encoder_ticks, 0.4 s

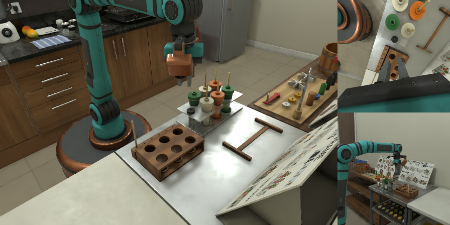R joints 14 3 91 0 86 56, 667 -152 220, 0 1 -100, 94 34 1, 20. Camera 997 -751 570, -46 69 -56, 85 52 -5
2210,2077,3080,2053,3032,2684,20

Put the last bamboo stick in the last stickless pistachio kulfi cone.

2342,2059,3115,2049,3016,2551,20
